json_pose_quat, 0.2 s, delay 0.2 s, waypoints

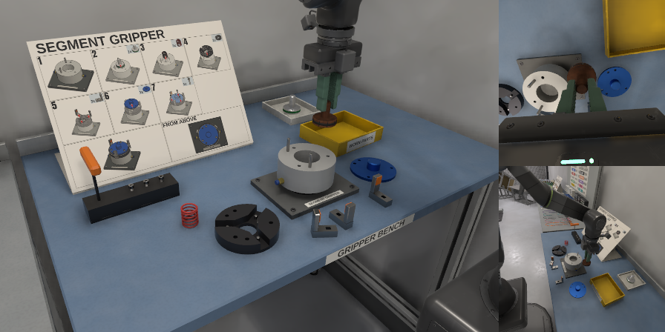R 522 21 150, 0 1 -100, -1 -100 -1, 17. Base. Camera -38 579 459, 72 -48 -51, -55 -84 1
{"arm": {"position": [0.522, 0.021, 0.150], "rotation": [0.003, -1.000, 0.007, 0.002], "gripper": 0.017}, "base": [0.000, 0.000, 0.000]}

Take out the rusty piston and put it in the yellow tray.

{"arm": {"position": [0.569, -0.067, 0.138], "rotation": [-0.001, -1.000, 0.007, -0.002], "gripper": 0.000}}
